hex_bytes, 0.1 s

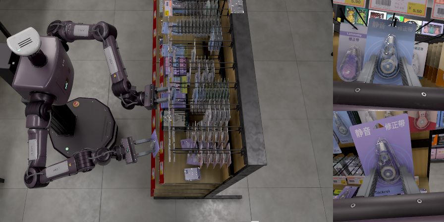R -50 1274 336, 94 18 28, 26 11 -96, 40. L 37 1216 562, 92 -40 1, -1 -5 -100, 40. Base. Camera 2490, 2 93 37, 100 -2 0

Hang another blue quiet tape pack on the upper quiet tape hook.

800800800800800800B257EF80182881E8518006AD800800800
